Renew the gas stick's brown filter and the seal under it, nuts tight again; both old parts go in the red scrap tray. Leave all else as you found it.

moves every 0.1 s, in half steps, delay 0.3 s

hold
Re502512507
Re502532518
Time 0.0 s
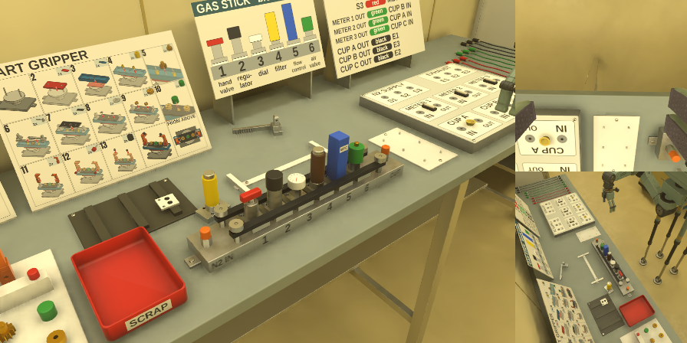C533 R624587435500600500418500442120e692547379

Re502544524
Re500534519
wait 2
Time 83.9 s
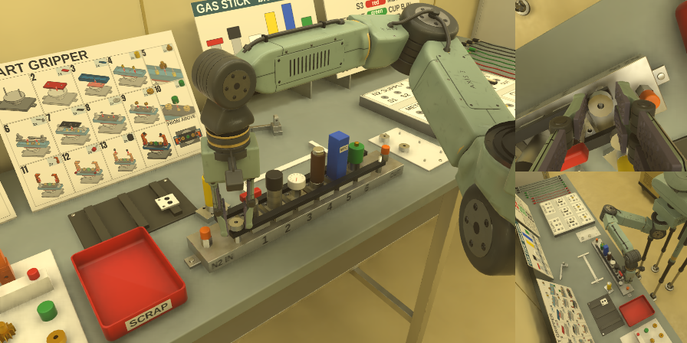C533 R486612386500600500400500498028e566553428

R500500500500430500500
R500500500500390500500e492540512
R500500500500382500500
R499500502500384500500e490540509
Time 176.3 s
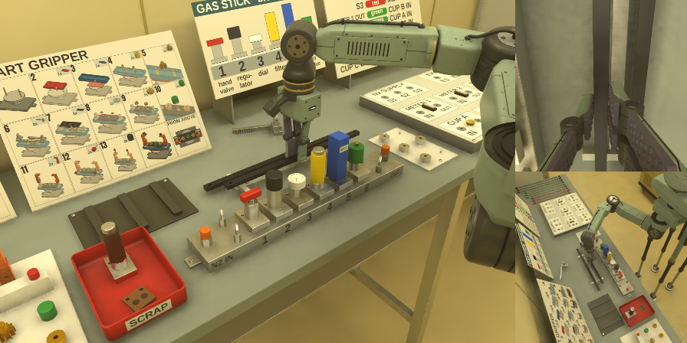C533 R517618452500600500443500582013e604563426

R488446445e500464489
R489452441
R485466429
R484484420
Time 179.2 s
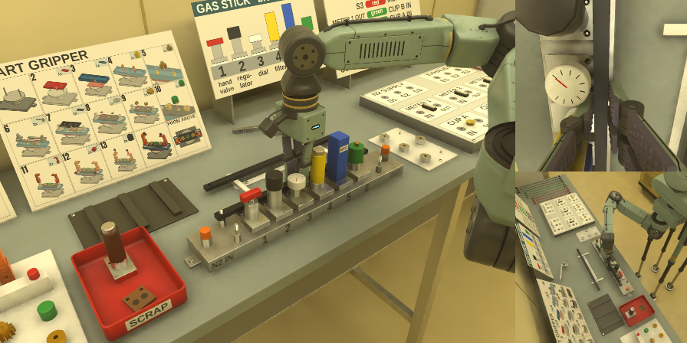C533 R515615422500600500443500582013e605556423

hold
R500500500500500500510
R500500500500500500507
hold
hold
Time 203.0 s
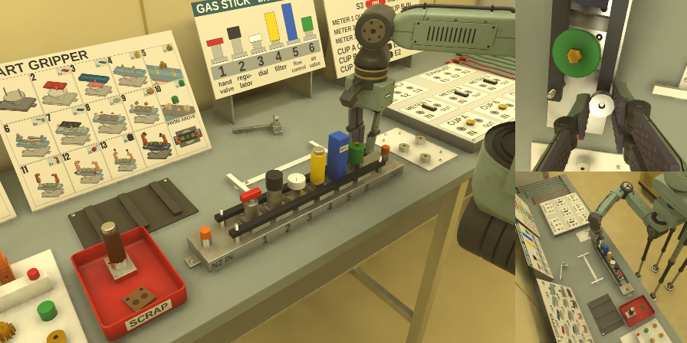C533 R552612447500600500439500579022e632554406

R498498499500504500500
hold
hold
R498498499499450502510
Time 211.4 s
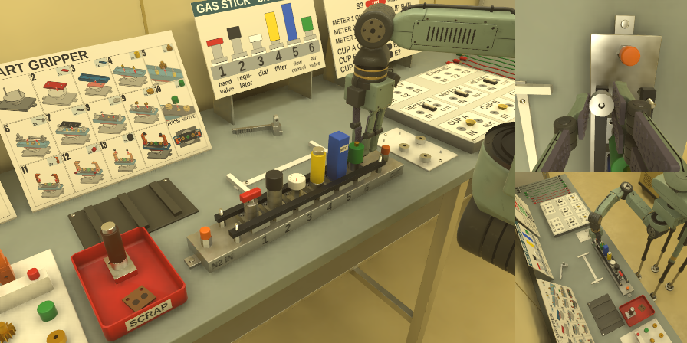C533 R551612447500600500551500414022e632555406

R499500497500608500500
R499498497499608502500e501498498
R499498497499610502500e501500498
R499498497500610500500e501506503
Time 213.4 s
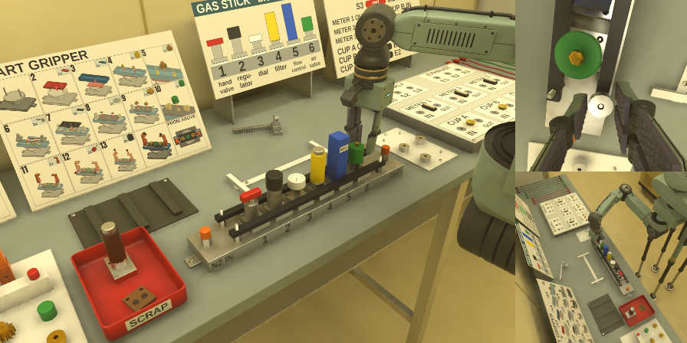C533 R551612447500600500421500562028e632559407

R498500499500390500500e497520508
R500502500501392498500e498492499
R500500500501390498500e501492498
R500500500500390500500e499510504
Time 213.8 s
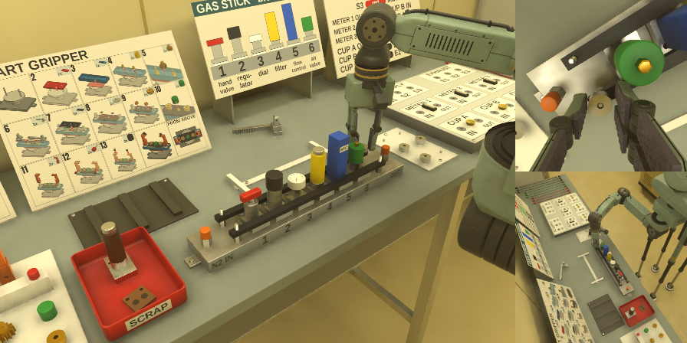C533 R551612447499600500401499484028e633567410

R502500501500392500500e501496498
R500500500500392500500e501494498
R500500500500390500500e499506502
R500500500500388500500e501494498
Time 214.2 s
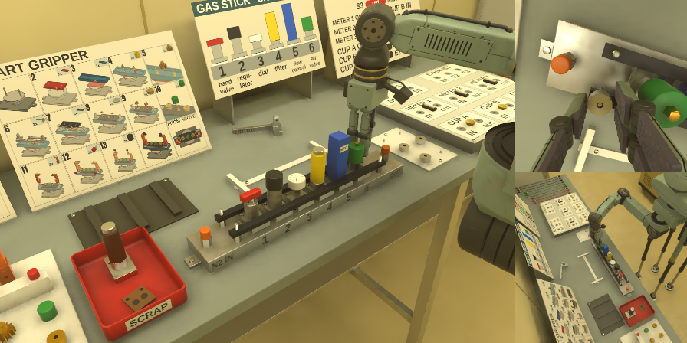C533 R551612447500600500446500416028e632567410

R500500500500392500500e501494498
R500500500500392500500e499510504
R500500500500388500500e501496498
R500500500500390500500e501494498
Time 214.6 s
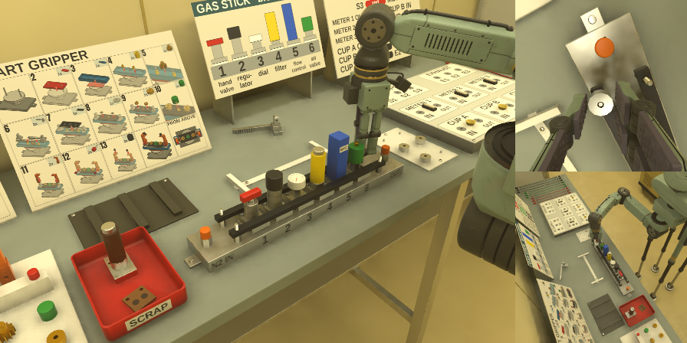C533 R551612447500600500526500403028e632566410

R501500498500392500500e499508502
R500500500500390500500e501496498
R500500500500394500500e501494498
R500500500500392500500e499512504
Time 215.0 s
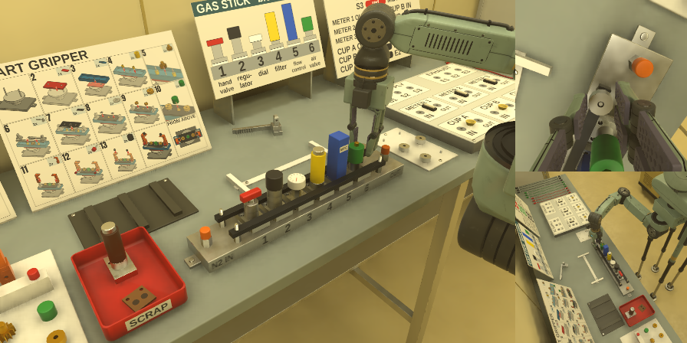C533 R551612447500600500589500455028e632566410

R500500500500404500487
R500500500500482500500e499506502
R500500500500566500500
R500500500500602500500e501470492
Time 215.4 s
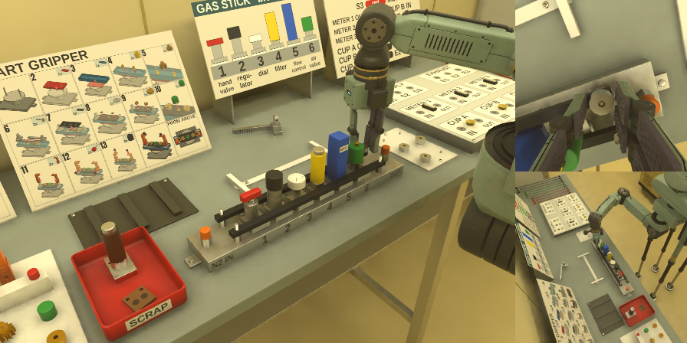C533 R552612447500600500594500535028e632567410

R501500498500612500500
R501500498500610500500e500466489
R499500497500610500500
R499500497500610500490e498462489
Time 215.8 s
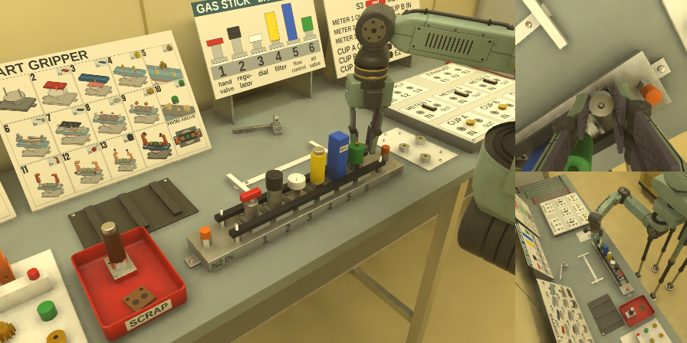C533 R552612447500600500599500489023e632565409

R499500497500608500500
R499500497500610500500e496462488
R499498497499612502500e498480493
R499498497499608502500e501498498
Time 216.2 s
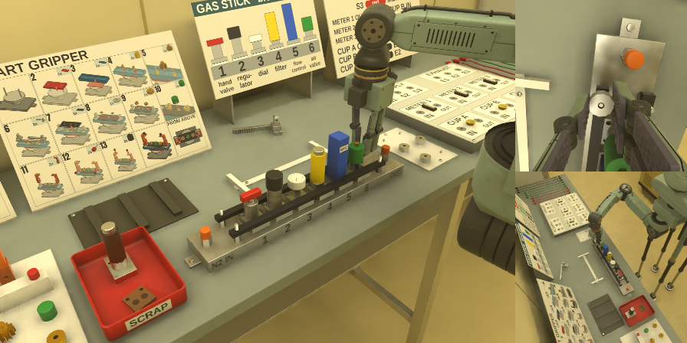C533 R552612447500600501559500419022e632558407

R499498497499610502500
R499498497500612500500e502504501
R499498497500612500500
R499498497500612500500e501506503
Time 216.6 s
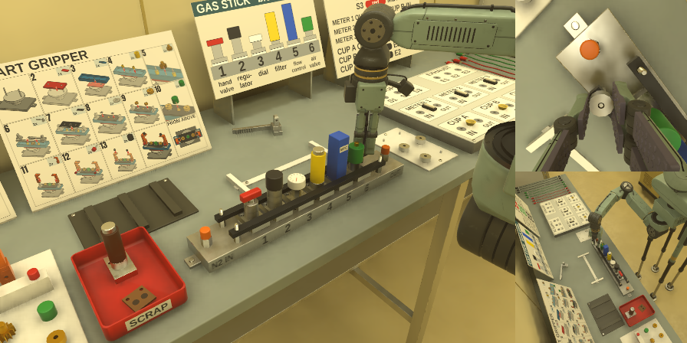C533 R552612447500600500480500402022e632554406

R498498499500608500500
R498498499499608502500e501500498
R498498499499608502500e500502500
R498498499500610500500
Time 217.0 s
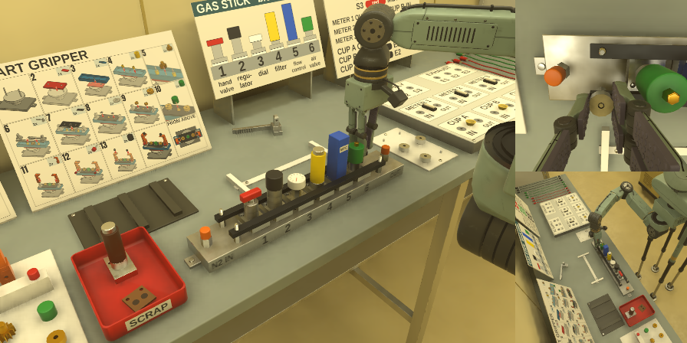C533 R552612447500600500413500450022e632554406

R498498499500604500500e502504501
R500500500500490500500e500502500
hold
hold
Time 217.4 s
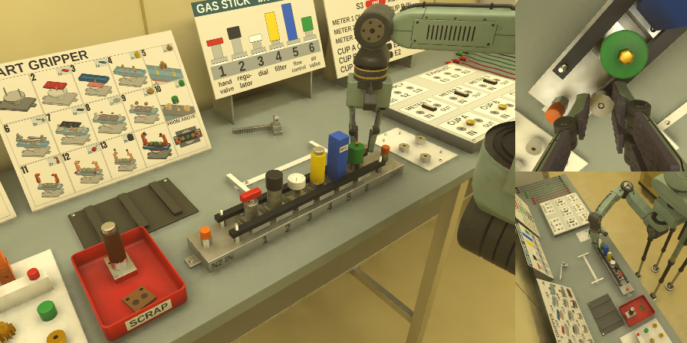C533 R552612447500600500404501529022e631552405

hold
hold
R498500499500498500510
R498500499500498500506
hold
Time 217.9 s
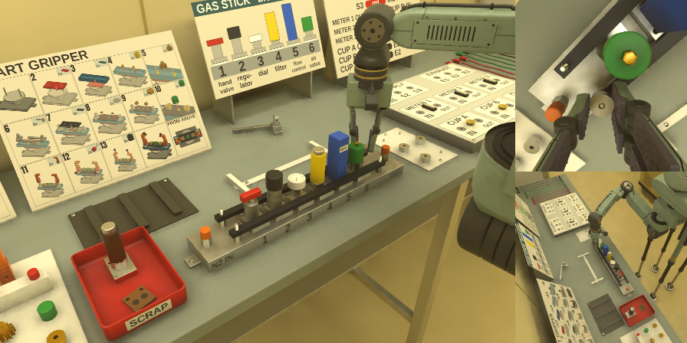C533 R552612447500600500401500516022e632553405

hold
R502498501
R502482501500496500500
R502462501502488501500
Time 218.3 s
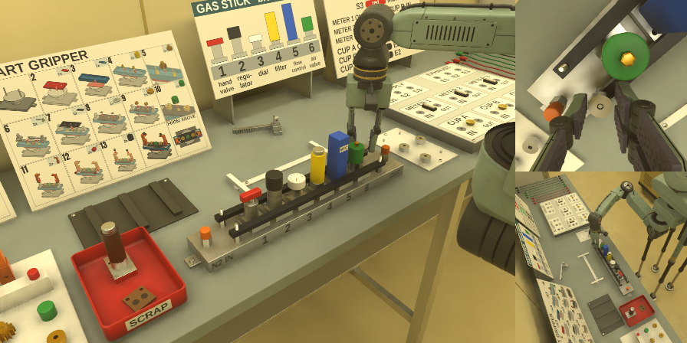C533 R551612447500600500401500516028e631553405

R508462507502464501500
R520472516500438500503e509514499
R539486527498416499500e518530498
R555496536500402500500e525542496
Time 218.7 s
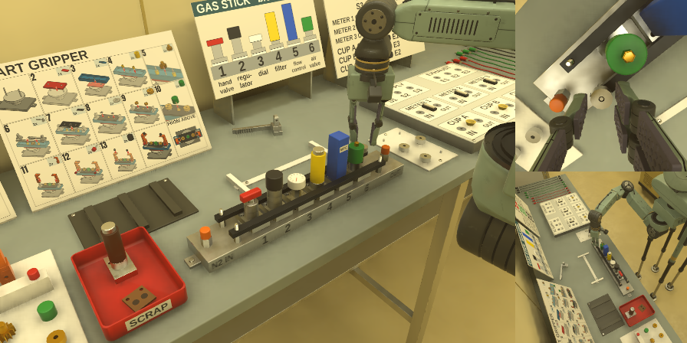C533 R552607447500600501400500508028e632552405

R564504542500394500500e525546494
R564510542501392498500e521544495
R559522538501390498500e518546496
R555534536501390498500e517544495
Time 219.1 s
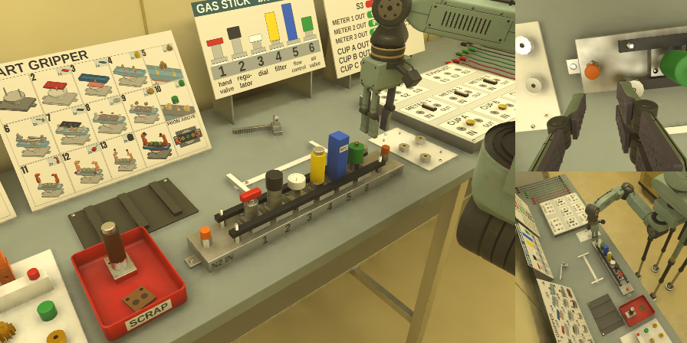C533 R562604454499600500417499445031e635558404

R550542532500396500500e515518488
R545544529500402500500e513510488
R534536523503420499500e512514489
R522526516503444499500
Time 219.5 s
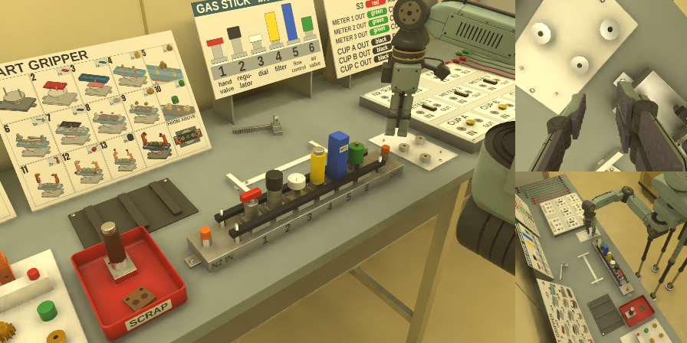C533 R574610462499600500484499401031e640568403

R510512508500472500500
R504504501500490500500
R500500500
hold
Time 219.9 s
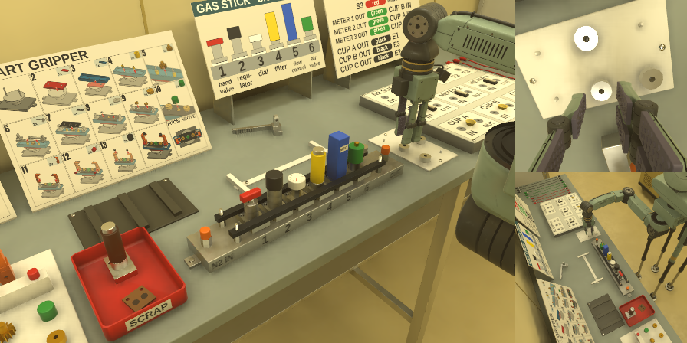C533 R581617466500600500536500407031e642571401

hold
R500512500
R500526500
R500532500
R501530498
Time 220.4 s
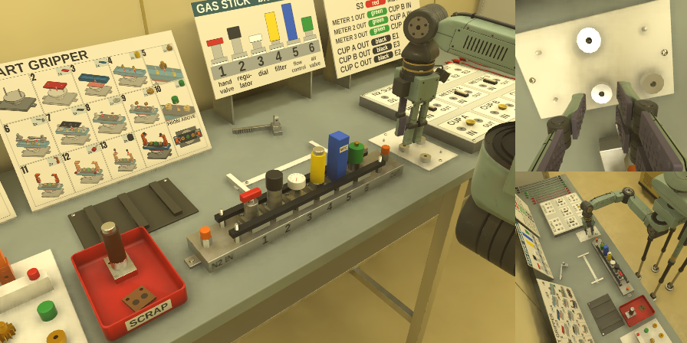C533 R581617466500600500538500407031e642572401

R501520498
R500506500500500500484
hold
hold
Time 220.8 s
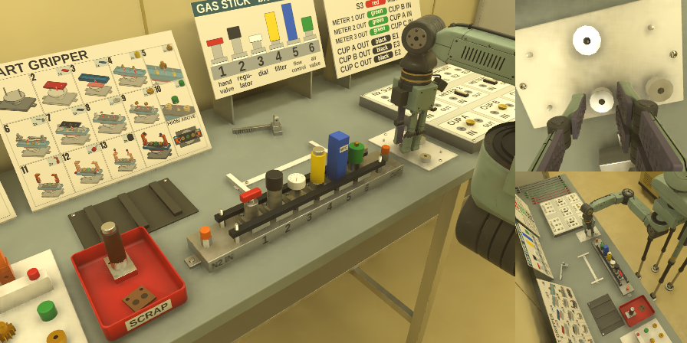C533 R581623466500600500538500407031e643575401

hold
hold
hold
hold
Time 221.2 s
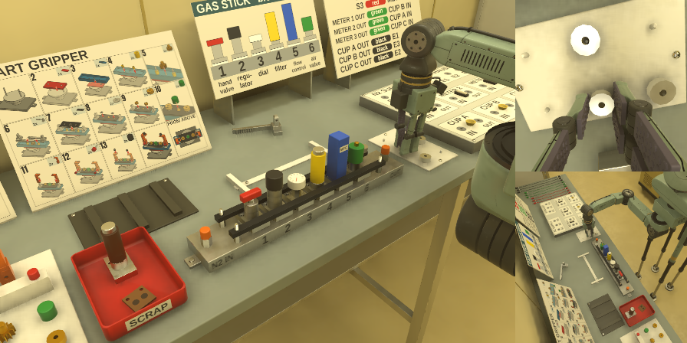C533 R581624466500600500538500407023e643576401

R500500500500500500490
hold
hold
hold
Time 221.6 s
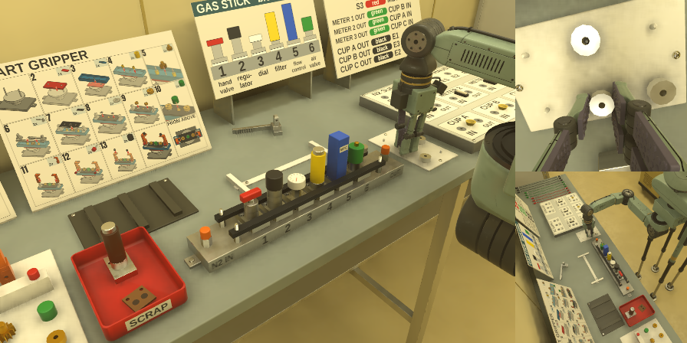C533 R581624466500600500538500407022e643576401

hold
R500482500500496500500
R498464495500488500500
R489454483500462500500e499474497
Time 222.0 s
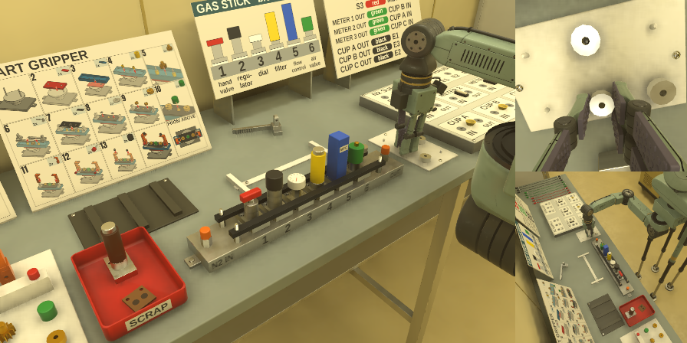C533 R581624466500600500538500407022e643576401

R478452473500434500500e498454493
R470444464500410500500e496448492
R465438454500394500500e496440486
R460450446500390500500e494458492
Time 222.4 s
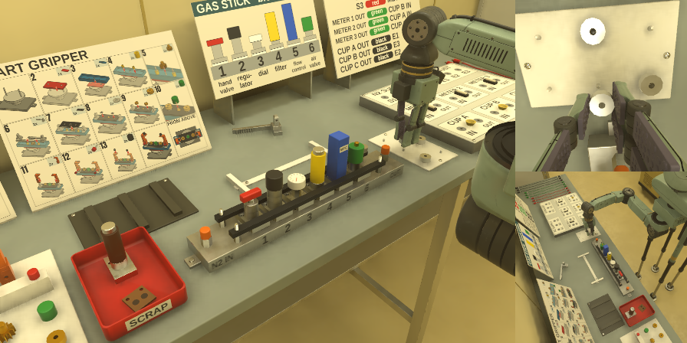C533 R580617464500600500556500417022e642573401

R454466439498390499500e494480500
R449484435497390501500e494482500
R449494435497392501500e494494504
R454500439500398500500e493516514
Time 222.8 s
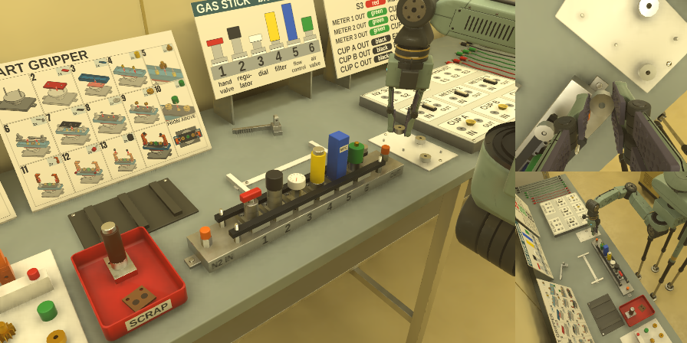C533 R571605453500600501598500483022e642561398

R461506448498410499500e493528521
R475516468497430501500e497530516
R491524488497454501500e501528509
R498518499499476502500
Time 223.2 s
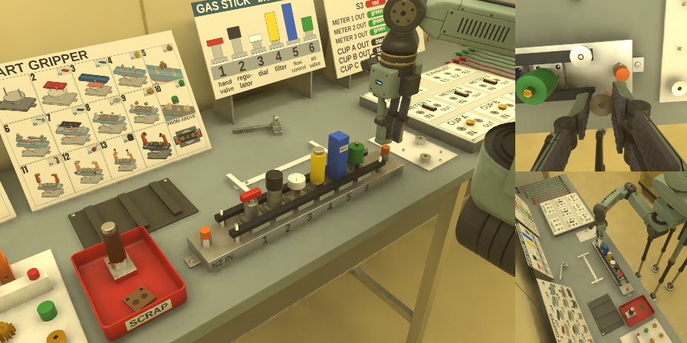C533 R561604439500600501581499558022e640561400

R499506502500492500500
hold
hold
hold
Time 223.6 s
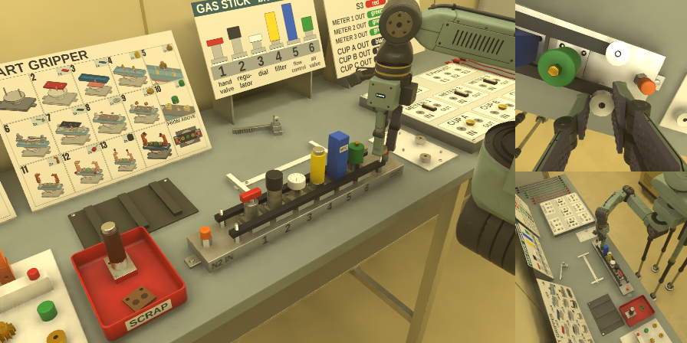C533 R558608437500600500560500580022e640566402

R503504499
R501508496
R501510498
R500510500
R500510500
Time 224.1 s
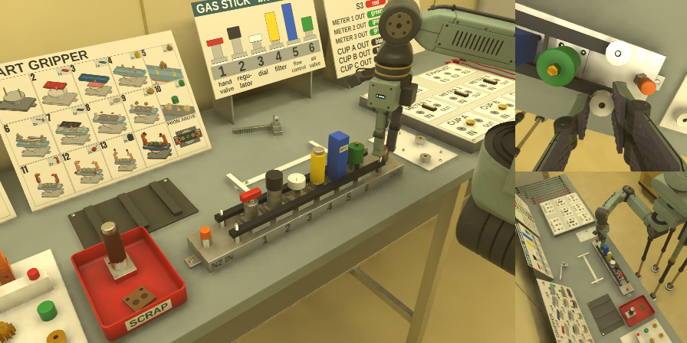C533 R559608436500600500560500580022e640566402

R500510500
R500510500
R500510500
hold
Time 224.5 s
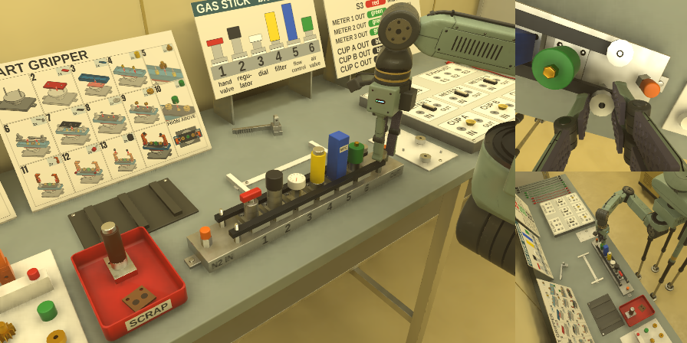C533 R559610436500600500560500580022e640568402

hold
R500502500500550500500e503482492
R500502500500600500500e503464486
R500502500500618500500e501458485
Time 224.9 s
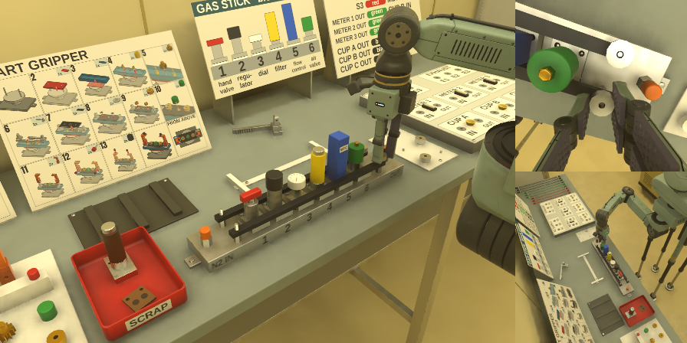C533 R559612436500600500560500580022e640569402

R501502498500616500500e502458484
R501502498500616500500
R501502498500618500500e495456483
R501502498498618499500
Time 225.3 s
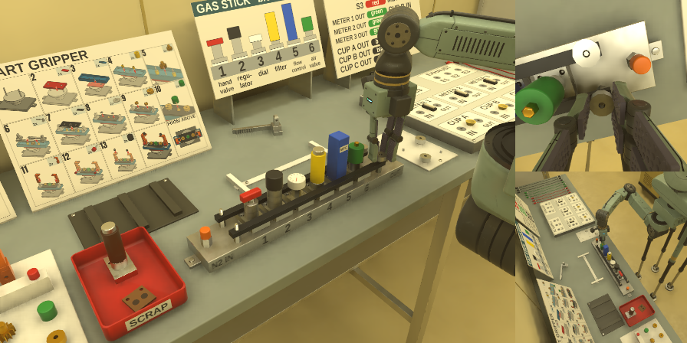C533 R559612436500600500598500522022e641563400

R501502498498618499500e498484495
R501502498500618500500
R501502498500616500500e500502500
R501502496498616499500e503512503
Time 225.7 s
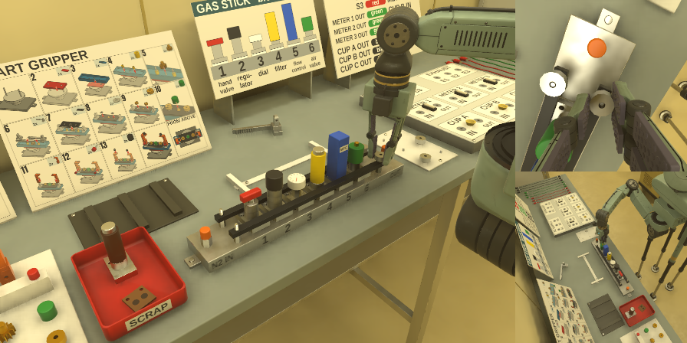C533 R559612437500600500578500437022e640554397

R501502496498616499500e501508504
R499502496500618500500e502502501
R499502496500616500500e500500500
R499502496499618502500e501500498
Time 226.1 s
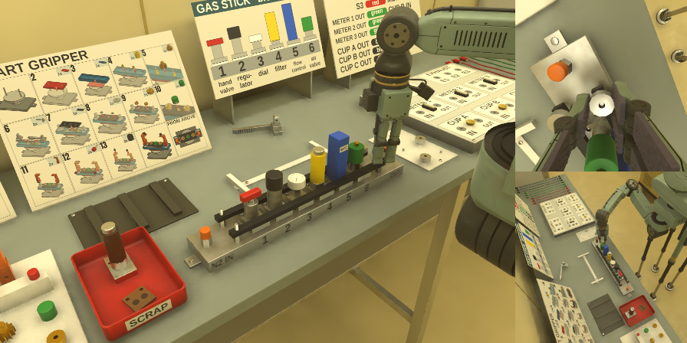C533 R559612437500600500500500400022e640553397

R499502496499618502500e501500498
R499502497498616499500e499500502
R499502497497618501500e500500500
R499502497499618502500e501510503
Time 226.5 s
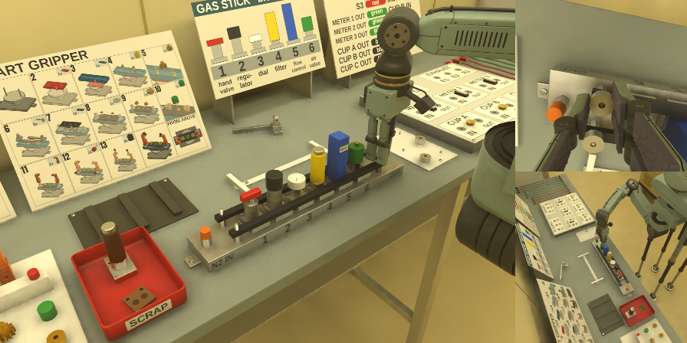C533 R559612437500600501422500437022e640553397

R499502497500616500500
R499502497499616502500e502506501
R499502497499618502500e500502500
R499502497500620500500e499506504
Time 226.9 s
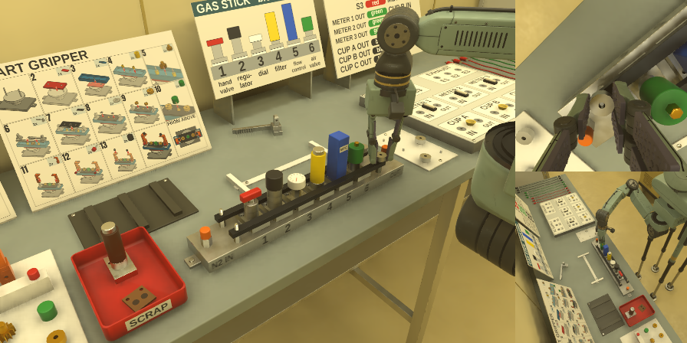C533 R559612437500600500402500521022e640553397

R498502499500602500510
R498502499499518502506
R500500500500430500500
R500500500500392500500
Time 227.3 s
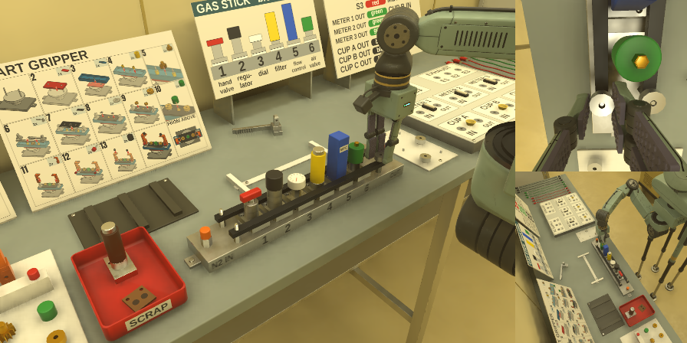C533 R559612436500600500454500589022e640553397

R500500500500382500500
R500500500500384500500e499538515
R500500500500380500500
R500500500501382498500e499506504
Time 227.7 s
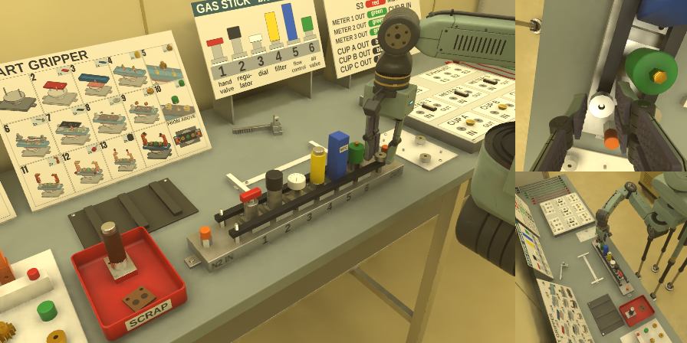C533 R559612436500600500418500557028e641560399

R500500500501382498500e497500503
R500500500500382500500e498494499
R499500502500380500500e500498500
R500500500500382500500e500498500
